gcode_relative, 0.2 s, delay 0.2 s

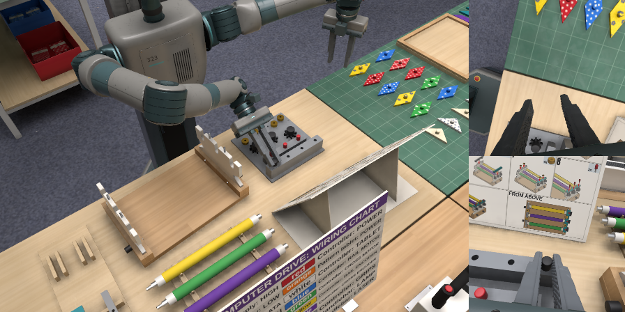R 552 142 919, 82 7 -57, 8 -100 0, 16. L 397 499 1059, 0 0 -100, 87 50 0, 45. Base. Camera 1224 -318 1902, -58 28 -76, 49 87 -6

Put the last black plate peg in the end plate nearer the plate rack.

T1 G91 G1 X0.4 Y0.3 Z18.1 A0.0 B0.0 C0.0 S0.1
